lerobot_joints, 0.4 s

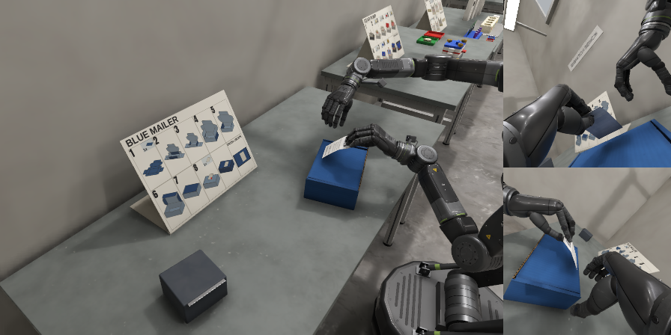R joints 77 38 -75 73 125 -53 -61, 576 -97 930, 7 36 -93, 21 91 37, 63, tips 16 -3 124, 21 75 126, 4 75 125, -12 75 121, -28 77 110. L joints 17 7 -49 110 -75 -56 72, 509 20 945, 91 6 -41, -41 -5 -91, 0, tips 15 -40 124, 21 -50 126, 3 -51 125, -12 -50 121, -27 -49 109. Torso joints 266. Base. Camera 428 1034 1550, 31 -74 -60, -92 -39 1
{"right_j1.pos": 77.2, "right_j2.pos": 38.3, "right_j3.pos": -74.7, "right_j4.pos": 72.7, "right_j5.pos": 125.0, "right_j6.pos": -53.3, "right_j7.pos": -61.1, "right_grip.pos": 66, "right_thumb_x.pos": 16.5, "right_thumb_y.pos": -3.1, "right_thumb_z.pos": 124.4, "right_index_x.pos": 20.8, "right_index_y.pos": 74.9, "right_index_z.pos": 125.6, "right_middle_x.pos": 4.2, "right_middle_y.pos": 74.8, "right_middle_z.pos": 125.2, "right_ring_x.pos": -12.3, "right_ring_y.pos": 75.2, "right_ring_z.pos": 121.4, "right_little_x.pos": -28.4, "right_little_y.pos": 76.5, "right_little_z.pos": 109.5, "left_j1.pos": 16.5, "left_j2.pos": 6.8, "left_j3.pos": -48.8, "left_j4.pos": 110.4, "left_j5.pos": -74.8, "left_j6.pos": -56.0, "left_j7.pos": 72.0, "left_grip.pos": 0, "left_thumb_x.pos": 14.8, "left_thumb_y.pos": -39.7, "left_thumb_z.pos": 124.0, "left_index_x.pos": 20.6, "left_index_y.pos": -50.2, "left_index_z.pos": 125.6, "left_middle_x.pos": 3.5, "left_middle_y.pos": -51.3, "left_middle_z.pos": 125.0, "left_ring_x.pos": -12.0, "left_ring_y.pos": -50.0, "left_ring_z.pos": 121.4, "left_little_x.pos": -27.2, "left_little_y.pos": -48.7, "left_little_z.pos": 109.2, "t1.pos": 266.2, "forward.pos": 0.0, "left.pos": 0.0, "turn_left.pos": 0.0}

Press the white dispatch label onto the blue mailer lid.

{"right_j1.pos": 80.7, "right_j2.pos": 35.4, "right_j3.pos": -77.9, "right_j4.pos": 72.1, "right_j5.pos": 120.8, "right_j6.pos": -54.6, "right_j7.pos": -56.2, "right_grip.pos": 48, "right_thumb_x.pos": 15.0, "right_thumb_y.pos": 17.0, "right_thumb_z.pos": 124.6, "right_index_x.pos": 20.7, "right_index_y.pos": 76.0, "right_index_z.pos": 125.5, "right_middle_x.pos": 4.5, "right_middle_y.pos": 76.2, "right_middle_z.pos": 124.9, "right_ring_x.pos": -12.2, "right_ring_y.pos": 76.3, "right_ring_z.pos": 121.3, "right_little_x.pos": -28.0, "right_little_y.pos": 79.2, "right_little_z.pos": 109.0, "left_j1.pos": 15.9, "left_j2.pos": 8.0, "left_j3.pos": -49.3, "left_j4.pos": 108.9, "left_j5.pos": -76.6, "left_j6.pos": -54.8, "left_j7.pos": 75.0, "left_grip.pos": 0, "left_thumb_x.pos": 16.4, "left_thumb_y.pos": -50.1, "left_thumb_z.pos": 120.6, "left_index_x.pos": 20.3, "left_index_y.pos": -46.4, "left_index_z.pos": 124.3, "left_middle_x.pos": 3.8, "left_middle_y.pos": -48.3, "left_middle_z.pos": 123.6, "left_ring_x.pos": -12.0, "left_ring_y.pos": -49.4, "left_ring_z.pos": 120.9, "left_little_x.pos": -27.3, "left_little_y.pos": -49.0, "left_little_z.pos": 109.2, "t1.pos": 266.2, "forward.pos": 0.0, "left.pos": 0.1, "turn_left.pos": 0.0}
